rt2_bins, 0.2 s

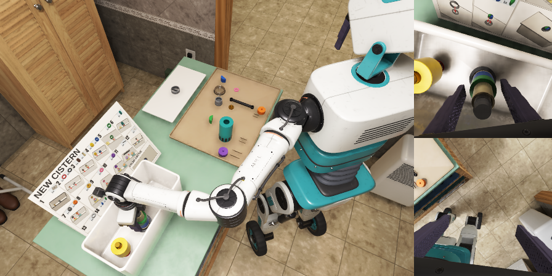R 335 -191 1179, 0 0 -100, 0 -100 0, 128. L 14 742 897, 0 0 -100, 94 -33 0, 67. Base. Camera -344 604 1849, 53 -16 -83, -30 -96 0

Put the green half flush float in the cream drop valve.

0 128 128 128 128 128 128 0 128 128 128 128 128 128 96 128 128 128
